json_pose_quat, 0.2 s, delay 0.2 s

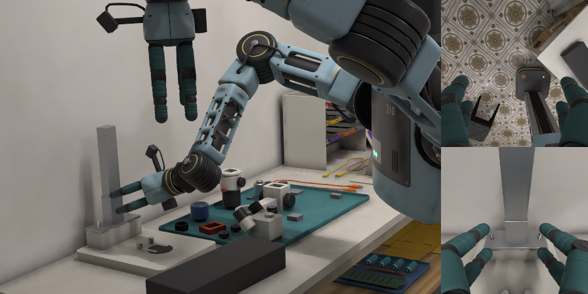R 585 -393 133, 70 -62 -37, -66 -75 1, 62, tips 19 -39 131, 19 39 131, -19 39 131, -19 -39 131. L 494 238 430, 0 0 -100, 0 -100 0, 112, tips 19 66 131, 19 -66 131, -19 -66 131, -19 66 131. Base. Camera 526 1186 567, -9 -97 -20, -99 11 -5
{"right": {"position": [0.585, -0.393, 0.133], "rotation": [0.201, 0.774, -0.291, 0.526], "gripper": 0.062, "thumb": [0.019, -0.039, 0.131], "index": [0.019, 0.039, 0.131], "middle": [-0.019, 0.039, 0.131], "ring": [-0.019, -0.039, 0.131]}, "left": {"position": [0.494, 0.238, 0.430], "rotation": [0.000, 1.000, 0.000, -0.001], "gripper": 0.112, "thumb": [0.019, 0.066, 0.131], "index": [0.019, -0.066, 0.131], "middle": [-0.019, -0.066, 0.131], "ring": [-0.019, 0.066, 0.131]}, "base": [0.000, 0.000, 0.000]}

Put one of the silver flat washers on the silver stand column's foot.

{"right": {"position": [0.583, -0.391, 0.134], "rotation": [0.203, 0.773, -0.292, 0.526], "middle": [-0.019, 0.040, 0.131]}}
